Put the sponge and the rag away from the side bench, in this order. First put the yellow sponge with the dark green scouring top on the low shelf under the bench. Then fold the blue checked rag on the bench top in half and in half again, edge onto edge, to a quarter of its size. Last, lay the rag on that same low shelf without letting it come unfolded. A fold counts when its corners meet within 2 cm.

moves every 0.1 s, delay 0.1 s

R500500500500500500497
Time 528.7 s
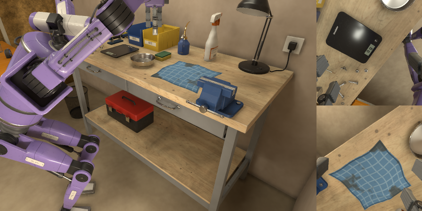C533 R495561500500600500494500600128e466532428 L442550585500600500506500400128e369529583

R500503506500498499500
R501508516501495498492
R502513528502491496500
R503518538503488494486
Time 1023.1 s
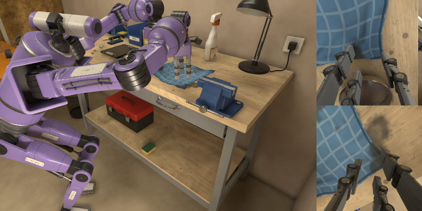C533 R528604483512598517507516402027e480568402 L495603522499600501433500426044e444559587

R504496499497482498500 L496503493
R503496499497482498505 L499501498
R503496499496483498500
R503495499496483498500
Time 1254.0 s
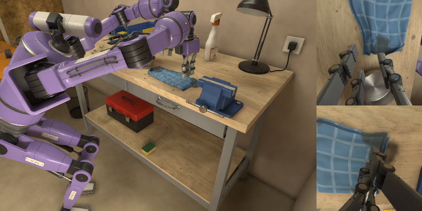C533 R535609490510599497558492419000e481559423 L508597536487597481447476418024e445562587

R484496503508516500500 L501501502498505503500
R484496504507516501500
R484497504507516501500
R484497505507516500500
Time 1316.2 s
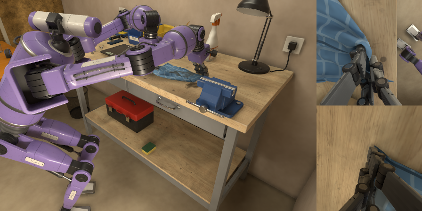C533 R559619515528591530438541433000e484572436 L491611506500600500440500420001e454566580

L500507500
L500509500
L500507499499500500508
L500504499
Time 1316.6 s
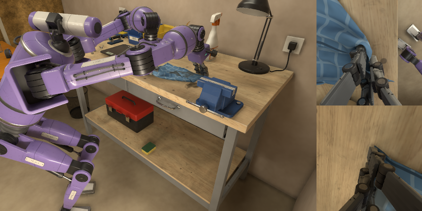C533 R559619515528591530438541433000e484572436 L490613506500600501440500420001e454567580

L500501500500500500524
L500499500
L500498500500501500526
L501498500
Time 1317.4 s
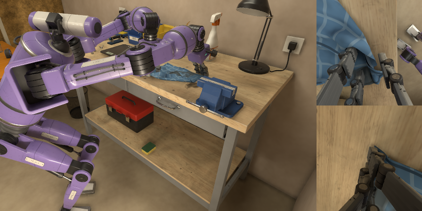C533 R559619515528591530438541433000e484572436 L490613506500600500439500420035e454567581

L502487502500500500503
L503480503
L505475504500500500512
L508473508
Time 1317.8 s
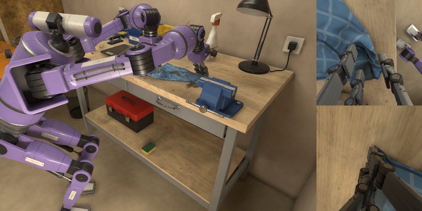C533 R559619515528591530438541433000e484572436 L491608507500600500440500420035e454565580

L511473512499499499529e495490501
L516474517498498498500e492490504
L520475521497497497540
L522476523497497497531
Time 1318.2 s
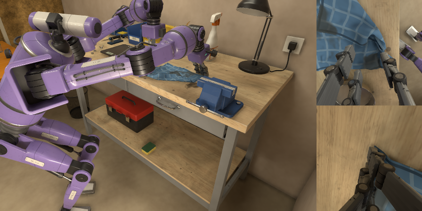C533 R559619515528591530438541433000e484572436 L496595512501600498441499420050e452561580

L522475523497497496530
L522475523497497496500
L521477522497497497520e494490501
L517481518498497497500
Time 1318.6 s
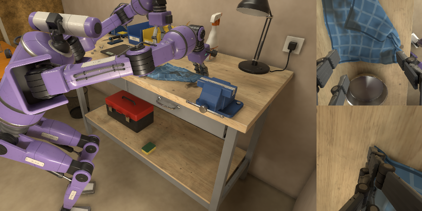C533 R559619515528591530438541433000e484572436 L505584522507600493444498417099e449559582

L513485513499498497500
L508493507
hold
L501501501
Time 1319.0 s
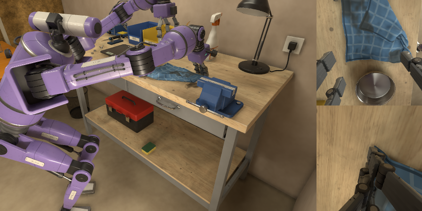C533 R559619515528591530438541433000e484572436 L511578528510599490447497416109e448557582

hold
hold
hold
R501503501 L502506502499499501489
R501501501 L503513505498498503470
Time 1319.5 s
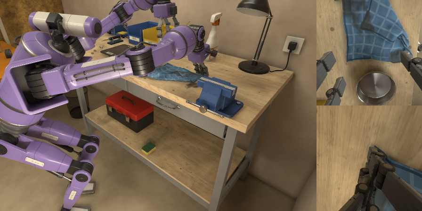C533 R559619515528591530438541433000e484572436 L511578528510599491447498415109e448557582

R500498501 L505519509498497504500
R500495500 L506522510497497504460
R500492500 L505524510497497505460
R500491500 L505524511497496505460
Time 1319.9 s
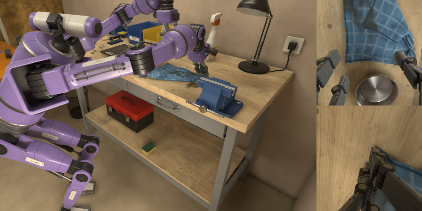C533 R559618515527591530438540433000e484571436 L513587532504599487451491413086e448560584

R500492500 L506524511497496505465e498508505
R500493500 L506524510497497505465
R499493500500499500500 L505524510497497505500
R499493500 L505525511497496505472
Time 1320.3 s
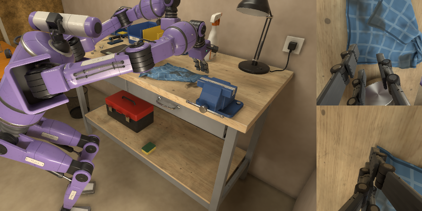C533 R559614515527591530439541432000e483569437 L515597537497598483457483412022e448564586

R499492499500499500500 L506525511497496505500
R498492498500497500500 L505523509497497504500
R495488495500494500500 L503519505499498502500
R491483493500490500500 L501515503500499501500
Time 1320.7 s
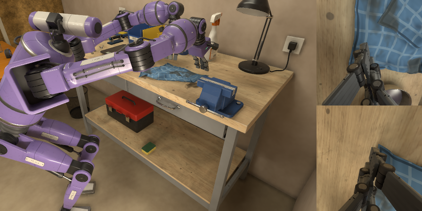C533 R558611514526591531441540430000e483568437 L518608541491597478463476410000e449570587

R487480490500486500500 L500513501
R485481488500485501500 L500513500
R485482488500484501500 L500513500
R486483489500484500500 L500512500e497500502
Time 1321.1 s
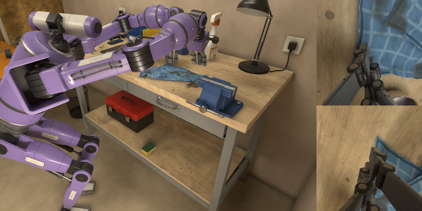C533 R552602510519591536457541419000e483565430 L518614541490597478463476410000e448572588

R488486491500487500500 L499510500
R491489493500490501500 L499507499
R495495496500494501500
R499499499
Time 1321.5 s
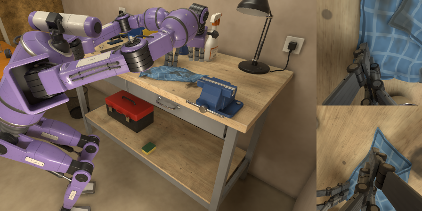C533 R547596506512591539472541413000e482563425 L517618541491597478463476410000e448573589

hold
L500500500
hold
hold
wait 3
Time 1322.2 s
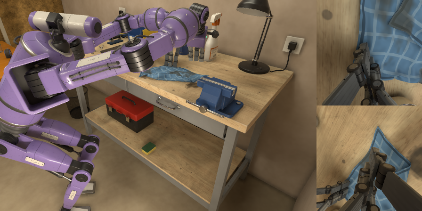C533 R547596506512591539473541413000e482563425 L518618541491597478463476410000e448573589

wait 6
L500501500
L500502500
L500502500
hold
L500501500
L500502500
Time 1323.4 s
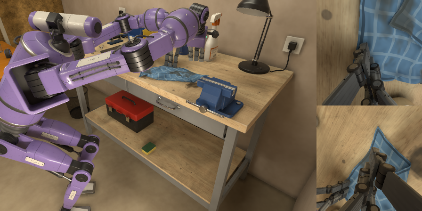C533 R547596506512591539473541413000e482563425 L518618541491597478463476410000e447573589

L502502502499499500500
L504502503498499501500
L507502505498499502500
L508502506497498501500
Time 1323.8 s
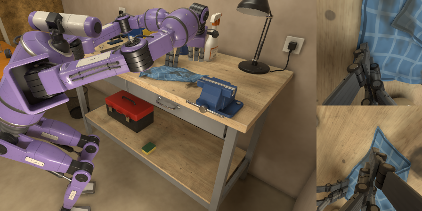C533 R547596506512591539473541413000e482563425 L519619542490597476464474410000e448573589

L509503507497498501500
L509503508497498501500
L510503508497498501500
L510504508497498502500
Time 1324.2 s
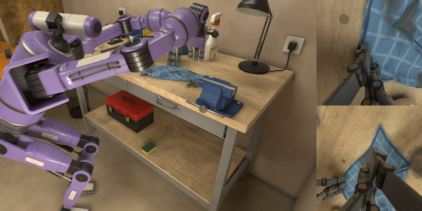C533 R547596506512591539473541413000e482563425 L522619545489595471467469411000e449575587

L509504507497498502500
L509504507497498501500
L508505507498498501500
L507505506498499501500
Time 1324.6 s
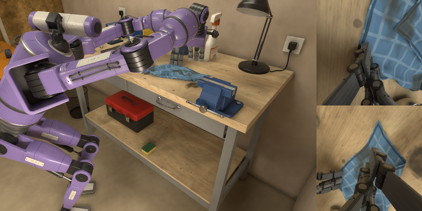C533 R547596506512591539473541413000e482563425 L526619548488593466470464412000e452576585

hold
L502504502
hold
hold
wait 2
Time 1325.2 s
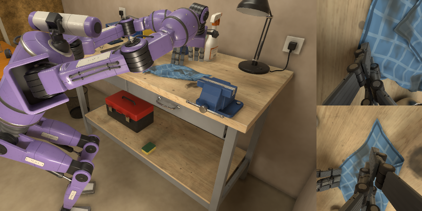C533 R547596506512591539473541413000e482563425 L528619549488593464471462412000e453577584

hold
L501503501
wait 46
R497504508
R492508517501499500500
R488512527
